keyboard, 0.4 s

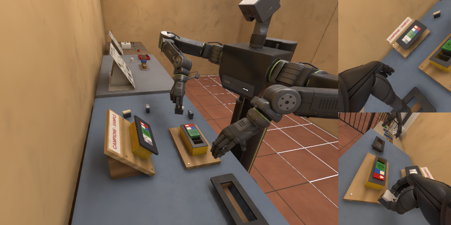R 67 409 746, 0 100 1, -21 1 -98, 16, tips 13 24 104, 20 53 105, 6 53 105, -8 36 47, -18 35 43. L 199 367 407, 0 100 0, 99 0 16, 81, tips 13 10 103, 18 -89 104, 3 -90 105, -11 -90 102, -24 -88 86. Base. Camera 539, 2 51 86, 100 -4 0

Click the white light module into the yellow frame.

R> d23 r1 s61 q12 x15
